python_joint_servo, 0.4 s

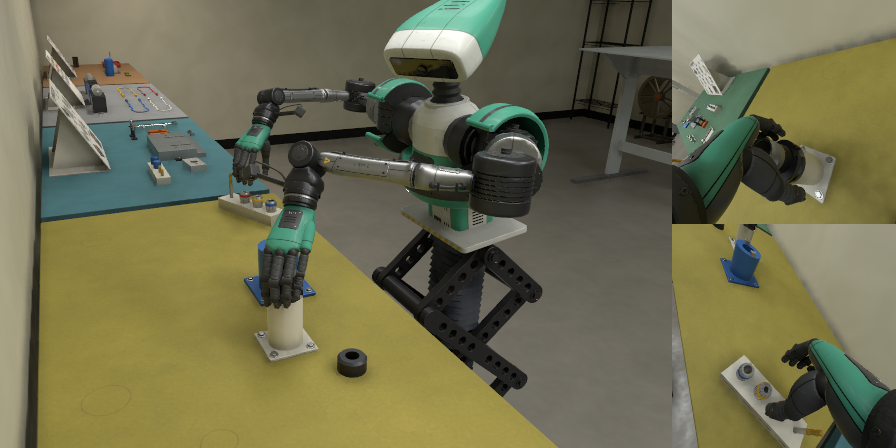R joints 99 104 -86 123 107 -59 -24, 400 -350 979, 0 0 -100, 76 65 1, 70, tips 15 8 126, 21 92 127, 4 93 125, -12 96 122, -27 93 108. L joints 107 52 -97 104 59 -96 100, 556 265 976, 0 -1 -100, -64 -77 0, 84, tips 15 2 124, 21 -96 125, 4 -97 125, -12 -97 122, -28 -97 106. Torso joints 230. Base. Camera 851 1095 1443, -40 -84 -37, -91 42 2
right.servo_j([1.724, 1.808, -1.497, 2.150, 1.864, -1.036, -0.418])
right.gripper.move(0.070)
right.move_thumb(0.015, 0.008, 0.126)
right.move_index(0.021, 0.092, 0.127)
right.move_middle(0.004, 0.093, 0.125)
right.move_ring(-0.012, 0.096, 0.122)
right.move_little(-0.027, 0.093, 0.108)
left.servo_j([1.867, 0.915, -1.687, 1.821, 1.032, -1.675, 1.751])
left.gripper.move(0.084)
left.move_thumb(0.015, 0.002, 0.124)
left.move_index(0.021, -0.096, 0.125)
left.move_middle(0.004, -0.097, 0.125)
left.move_ring(-0.012, -0.097, 0.122)
left.move_little(-0.028, -0.097, 0.106)
torso.move(0.230)
base.move(0.000, 0.000, 0.000)

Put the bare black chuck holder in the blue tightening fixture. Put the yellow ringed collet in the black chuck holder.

right.servo_j([1.722, 1.808, -1.499, 2.151, 1.863, -1.032, -0.419])
right.gripper.move(0.081)
right.move_thumb(0.015, 0.000, 0.124)
right.move_index(0.021, 0.094, 0.125)
right.move_middle(0.004, 0.094, 0.125)
right.move_ring(-0.012, 0.094, 0.122)
right.move_little(-0.027, 0.093, 0.107)
left.gripper.move(0.082)
left.move_thumb(0.015, 0.001, 0.124)
left.move_index(0.021, -0.094, 0.125)
left.move_middle(0.004, -0.095, 0.125)
left.move_ring(-0.012, -0.096, 0.122)
left.move_little(-0.027, -0.093, 0.108)
